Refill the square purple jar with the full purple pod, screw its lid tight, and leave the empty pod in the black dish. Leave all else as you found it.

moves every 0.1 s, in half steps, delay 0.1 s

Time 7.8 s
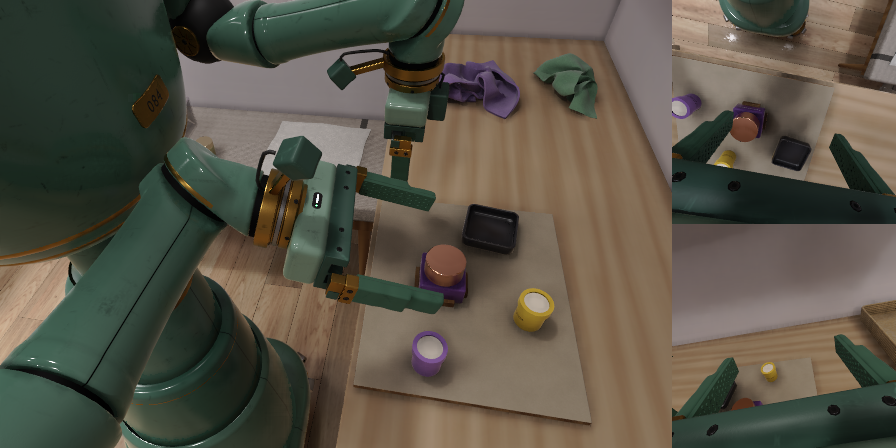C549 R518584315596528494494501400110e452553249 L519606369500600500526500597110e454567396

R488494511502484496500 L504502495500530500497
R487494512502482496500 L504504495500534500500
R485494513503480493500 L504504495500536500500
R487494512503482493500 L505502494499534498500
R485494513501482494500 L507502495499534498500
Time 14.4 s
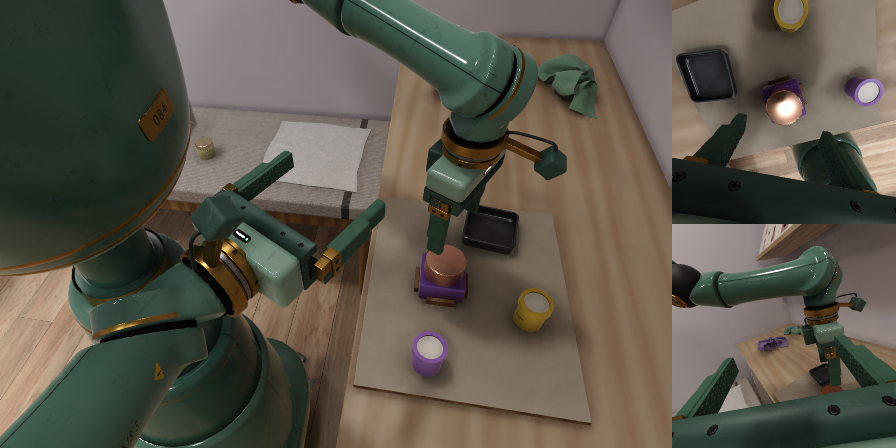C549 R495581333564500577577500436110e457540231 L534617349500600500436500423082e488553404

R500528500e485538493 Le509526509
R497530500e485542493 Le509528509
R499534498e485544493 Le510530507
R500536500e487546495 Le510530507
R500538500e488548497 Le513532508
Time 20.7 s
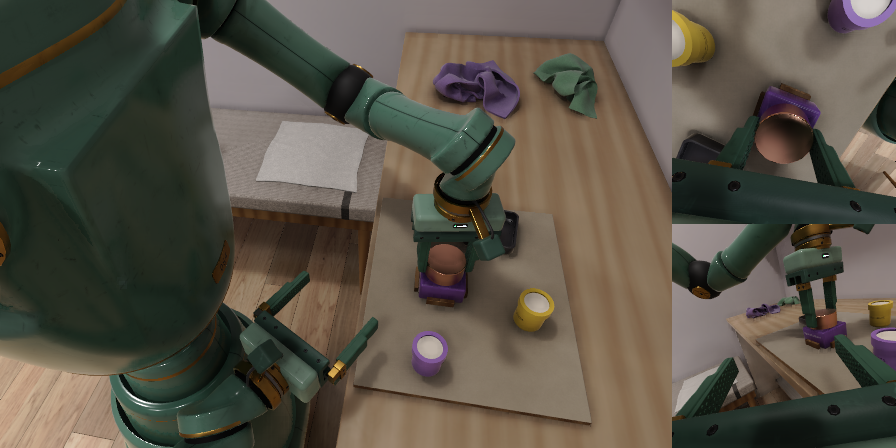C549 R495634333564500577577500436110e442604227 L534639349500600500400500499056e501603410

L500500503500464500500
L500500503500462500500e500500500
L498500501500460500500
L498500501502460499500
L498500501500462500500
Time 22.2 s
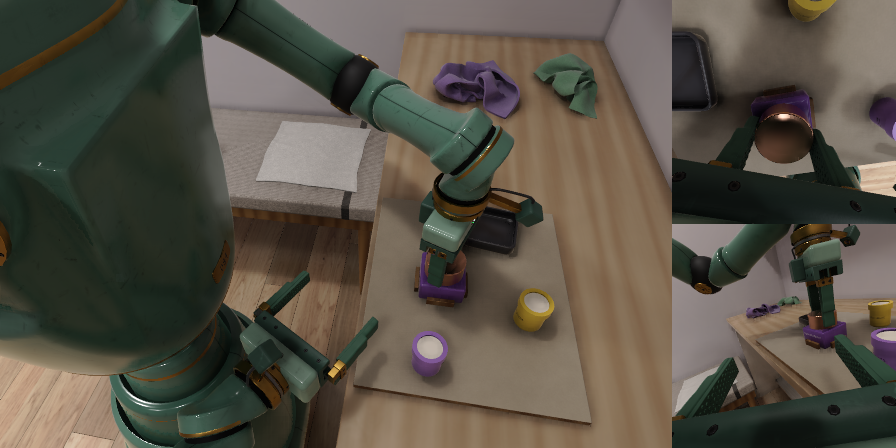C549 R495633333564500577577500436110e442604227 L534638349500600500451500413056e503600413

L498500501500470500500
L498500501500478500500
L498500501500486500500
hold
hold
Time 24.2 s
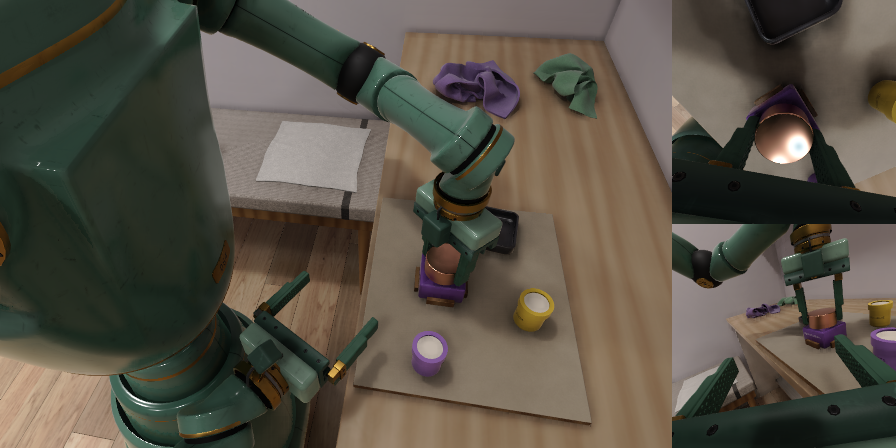C549 R495634333564500577577500436110e442604227 L534638349500600499562499421056e506596415

L500500500501462502500
L498500501502462499500e500502500
L500500503500462500500
L500500503500462500500
L500500503500460500500
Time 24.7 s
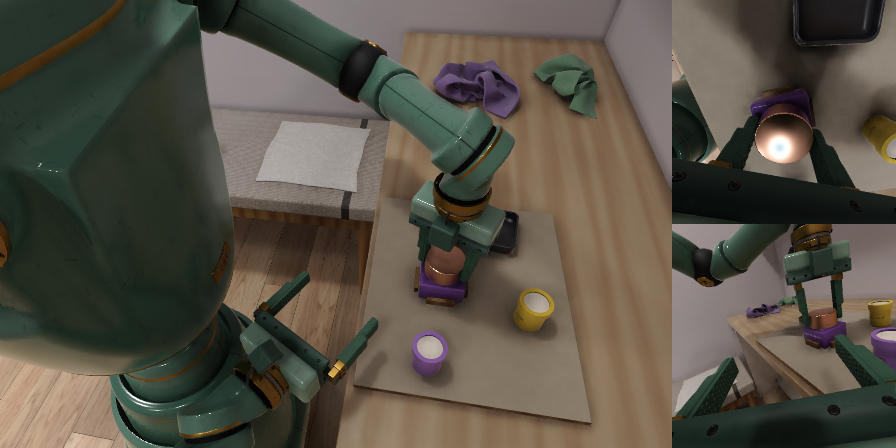C549 R495633333564500577577500436110e442604227 L534638349500600499586500448056e506595415

L501500502500462500500
L501500502500462500500
L501500502500462500500
L500500500500462500500
L500500500500460500500
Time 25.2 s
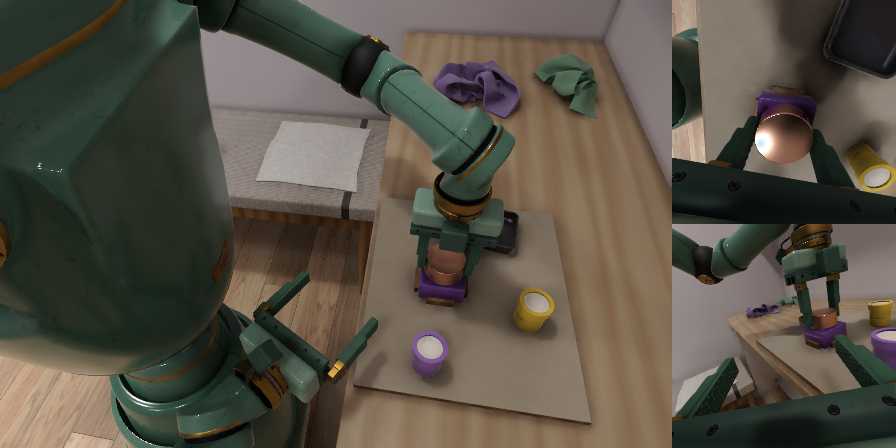C549 R495633333564500577577500436110e442604227 L534638349500600499598500482056e507593415

L500500503500460500500e498500501
L500500503500462500500
L500500500500462500500
L498500501500462500500
L500500503500462500500
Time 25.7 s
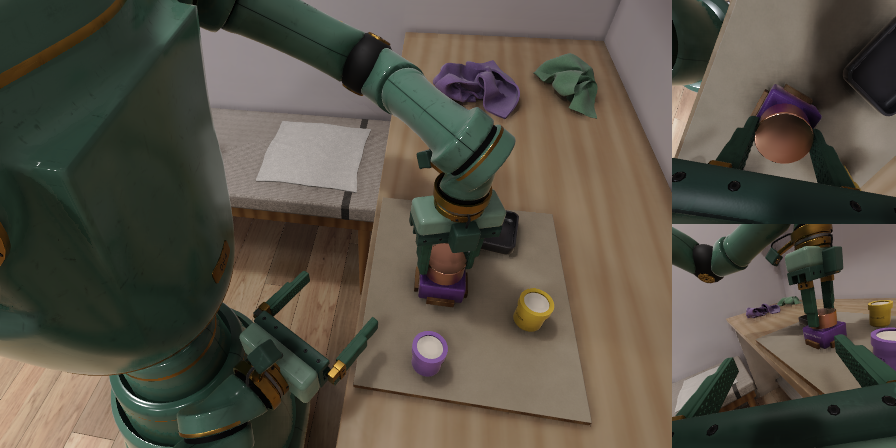C549 R495634333564500577577500436110e442604227 L534638349500600500598500519056e508592416

L500500503500462500500
L500500503500462500500
L498498501500462500500
L498498501500462500500
L500498500500462500500e500502500
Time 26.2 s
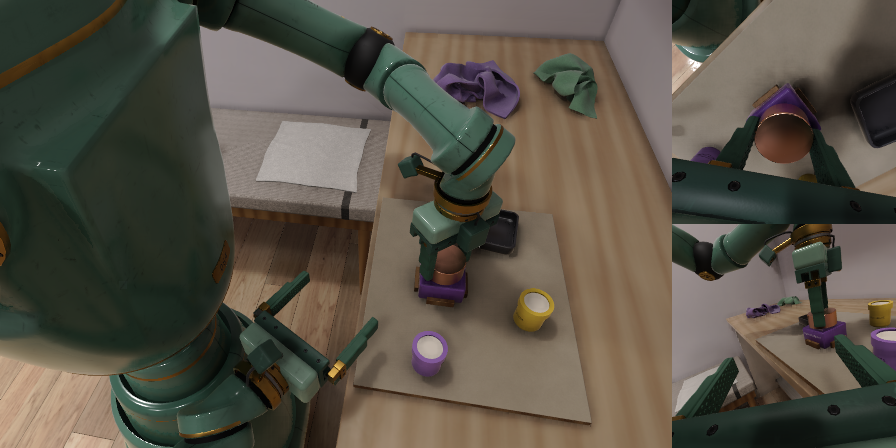C549 R495634333564500577577500436110e442604227 L534638349500600499585500553056e509591417

L500500500500464500500
L498500501500464500500
L498498501500462500500
L498498501500462500500
L498498501500462500500
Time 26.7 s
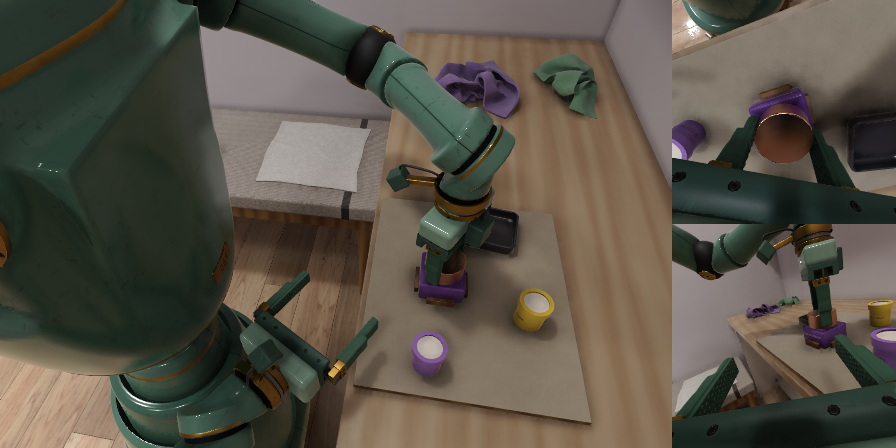C549 R495634333564500577577500436110e442604227 L534638349500600500560500580056e509590417

L498498501500462500500
L498498501500462500500
L498498501500462500500
L498498501500462500500
L498498501500462500500e498502501
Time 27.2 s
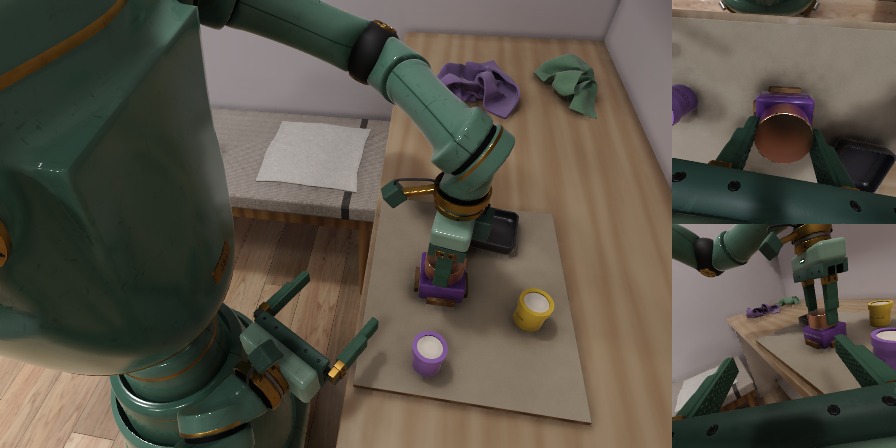C549 R495634333564500577577500436110e442604227 L534638349500600500528500596056e510588417

L498498501500462500500
L498498501500462500500
L498498501500462500500
L498498501500462500500
L498498501500462500500
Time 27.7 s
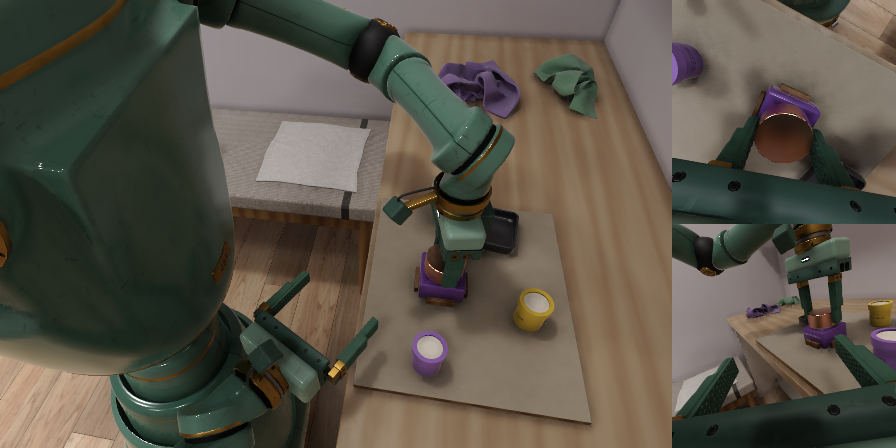C549 R495634333564500577577500436110e442604227 L534638349501600500492500600056e510588417

L498498501500462500500
L498498501500462500500
L498498501500462500500
L498498501500462500500
L498498501500462500500
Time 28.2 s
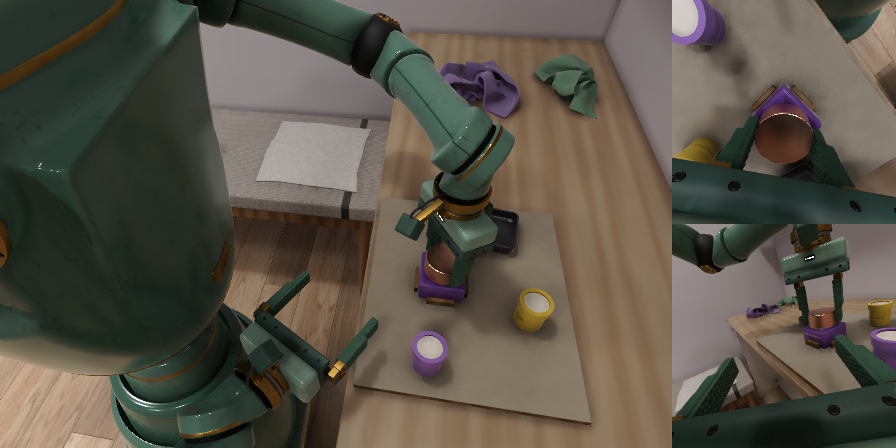C549 R495634333564500577577500436110e442604227 L534638349501600500456500590056e511586418

L500498503500464500500e498502501
L500498503500478500500
hold
hold
hold
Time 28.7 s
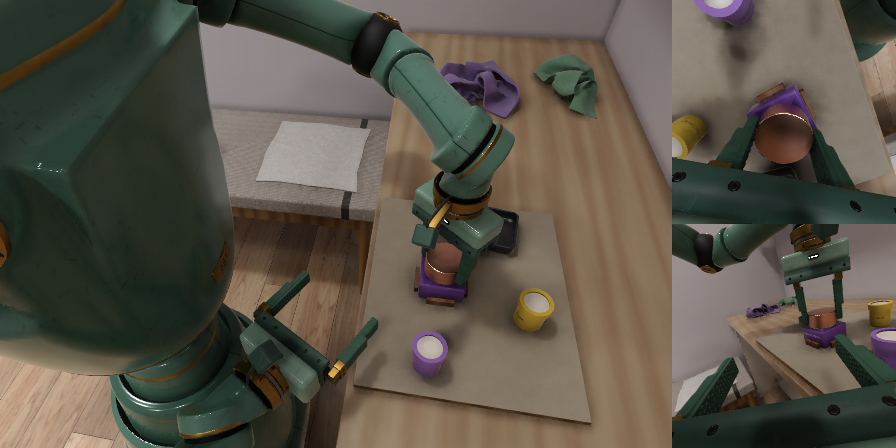C549 R495634333564500577577500436110e441604227 L534638349501600499438501579056e511586418

hold
hold
L498496501
hold
L498494501
hold
L500492500
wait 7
L500498500
L500500500
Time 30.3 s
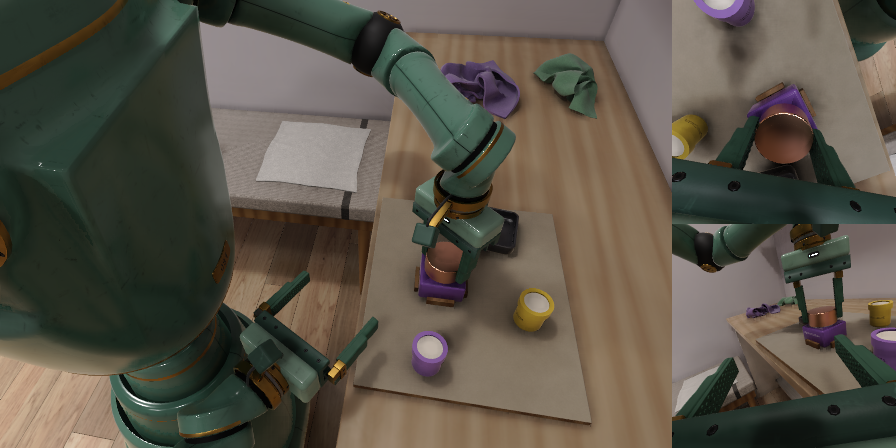C549 R495634333564500577577500436110e442604227 L534637349500600500439500579056e511586418

L498502501
L498502501500500500515
L498500501500500500513
hold
hold
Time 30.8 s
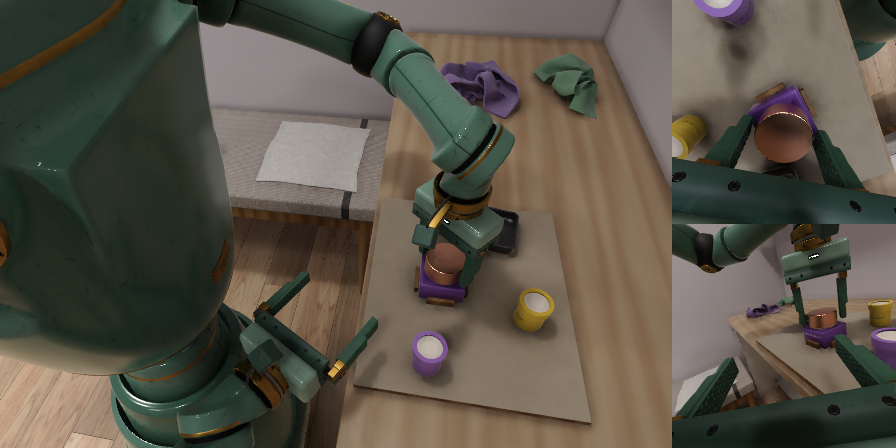C549 R495634333564500577577500436110e442604227 L534638349501600500439500579069e511586418

L499500498500504500500
L499500498500520500500
L498500501500540500500
L498500501500564500500
L500498500500582500500
L500498500500590500500e493512497
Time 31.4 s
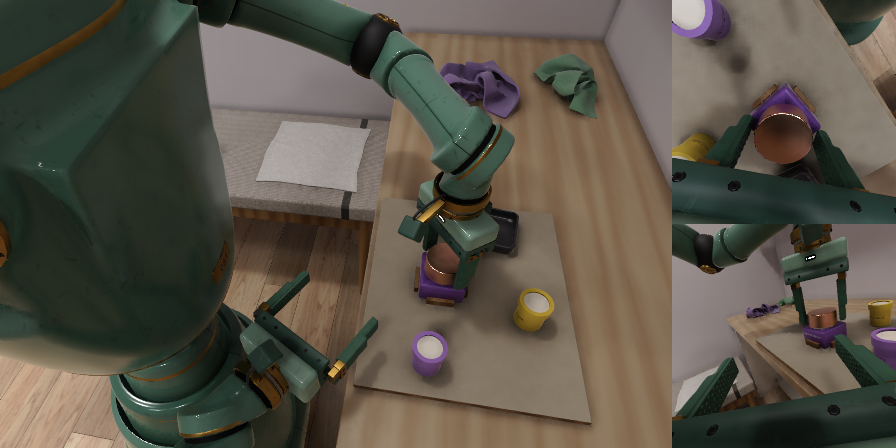C549 R495634333564500577577500436110e442604227 L534638349500600500472500596069e511587417

L500500500500592500500
L498500501500592500500
L500498503502592499500
L500498500500592500500e492512496
L499500498500592500500
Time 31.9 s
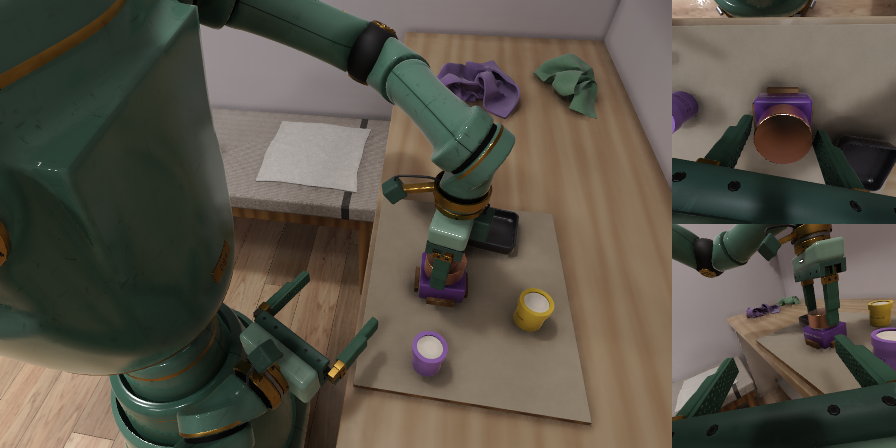C549 R495634333564500577577500436110e442604227 L534638349500600500556500583069e509590417

L498500501500592500500
L500500500499592498500
L500500500499592498500e492514496
L500500500502592499500
L500498500502592499500
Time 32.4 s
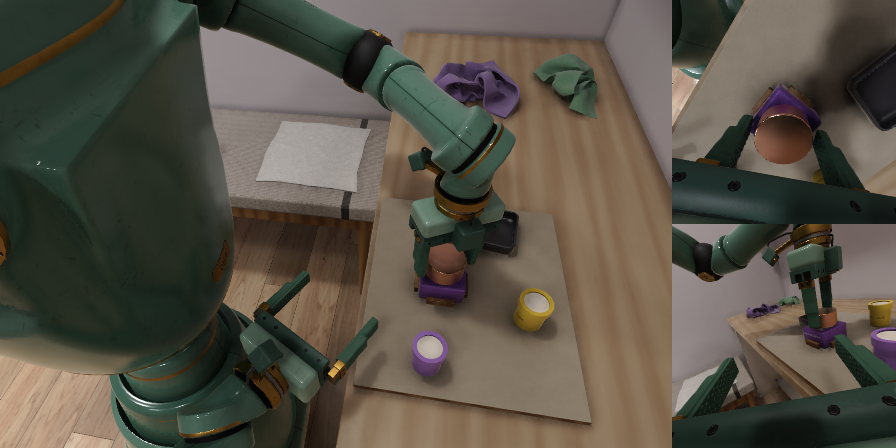C549 R495634333564500577577500436110e442604227 L534638349500600499599500510069e507593416

L500498500500592500500e494512495
L498500501500590500500
L498500501499592498500
L499498498499592498500
L499500498502592499500e491514491
